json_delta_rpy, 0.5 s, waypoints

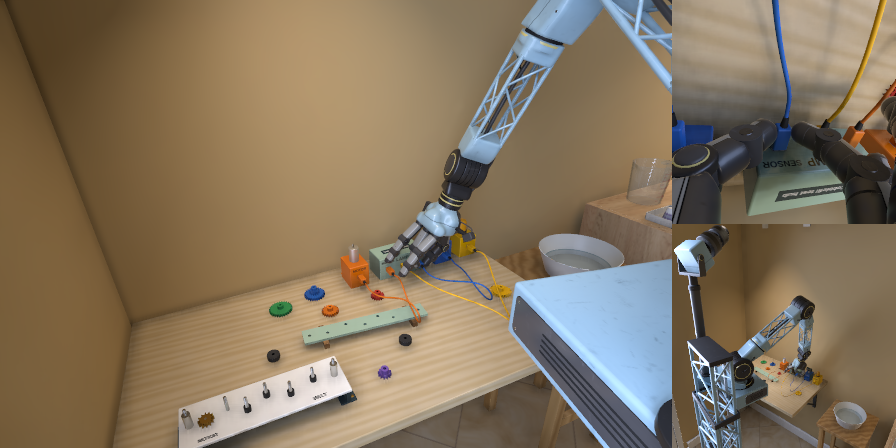R 675 169 46, 9 34 -94, -41 87 28, 12, tips 0 -19 176, 30 94 176, 0 17 179, -30 95 177. Camera -198 491 610, 90 -9 -43, -14 -99 -7

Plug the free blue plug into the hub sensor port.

{"arm": {"position": {"x": -0.6, "y": 0.6, "z": -1.2}, "rotation": {"roll": 0.1, "pitch": 0.0, "yaw": 0.2}, "grip": 0.18, "thumb": {"thumb_x": 0.0, "thumb_y": -10.7, "thumb_z": -0.2}, "index": {"index_x": 0.0, "index_y": 14.5, "index_z": -7.5}, "middle": {"middle_x": 0.0, "middle_y": 9.8, "middle_z": -1.0}, "ring": {"ring_x": 0.0, "ring_y": 13.5, "ring_z": -7.0}}}
